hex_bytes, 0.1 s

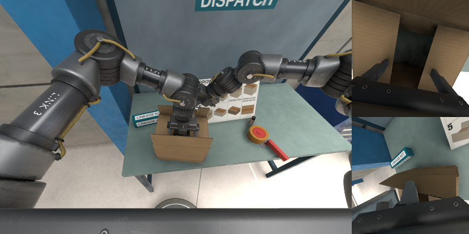R 78 457 437, -56 81 18, 82 57 1, 0. L 33 544 331, 1 100 8, 100 0 -9, 110. Base. Head 0 52. Camera 1589, 0 78 62, 100 0 0

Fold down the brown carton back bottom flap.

79A84586A80579784DFE5800800800800800800004800800800800800
